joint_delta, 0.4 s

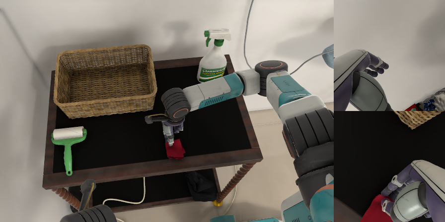R joints -26 53 18 121 54 -94 103, 294 -393 20, -2 59 -81, 3 -81 -59, 0, tips 15 42 120, 23 57 121, 6 56 121, -8 29 64, -17 31 56. L joints 92 10 -81 86 53 -88 73, 593 -84 273, 0 0 -100, -100 0 0, 93, tips 15 10 122, 21 -103 119, 4 -105 123, -13 -106 119, -28 -102 98. Torso joints 406. Camera 386 0 943, -9 -49 -87, -99 14 3

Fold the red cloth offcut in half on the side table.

R519535418554356458589504t500496500i500503501m500504501r499500504l501500504 L500500500500500500500500
